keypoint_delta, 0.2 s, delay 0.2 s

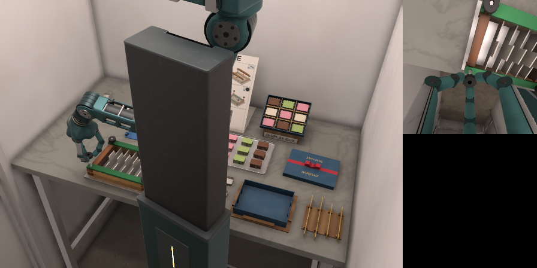R -384 908 1010, 0 100 0, 80 0 -59, 23, tips 0 -20 152, 17 10 152, -17 10 153. Base. Camera 1012, 0 63 78, 100 0 0

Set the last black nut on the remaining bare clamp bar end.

R500519501512501489488501507t500505498i494494497m506494497 B500500500
